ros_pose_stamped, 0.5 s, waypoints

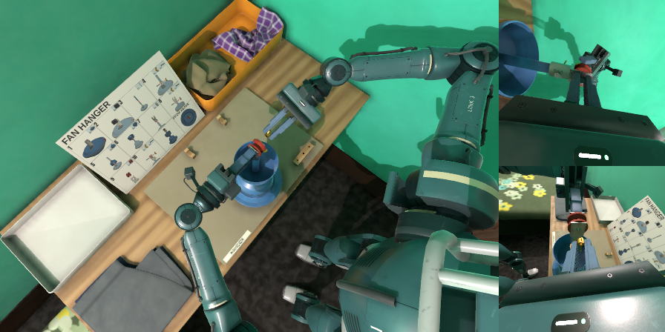R 402 -290 369, 48 73 -49, 88 -34 34, 12. L 429 -214 370, -38 -92 0, -1 0 100, 9. Base. Camera 347 18 1059, 10 -28 -95, -94 -34 0
right_pose: {position: {x: 0.4016, y: -0.2904, z: 0.3691}, orientation: {x: -0.663, y: -0.554, z: -0.481, w: 0.147}}
right_gripper: {position: 0.0117}
left_pose: {position: {x: 0.4293, y: -0.2135, z: 0.3699}, orientation: {x: 0.695, y: -0.140, z: -0.137, w: 0.692}}
left_gripper: {position: 0.0088}
base: {forward: 0.0000, left: 0.0000, turn_left: 0.000}

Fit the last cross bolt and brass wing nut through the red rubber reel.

right_gripper: {position: 0.0000}
left_pose: {position: {x: 0.4278, y: -0.2123, z: 0.3699}, orientation: {x: 0.695, y: -0.140, z: -0.137, w: 0.692}}
left_gripper: {position: 0.0000}
base: {forward: -0.0001, left: 0.0000, turn_left: 0.000}
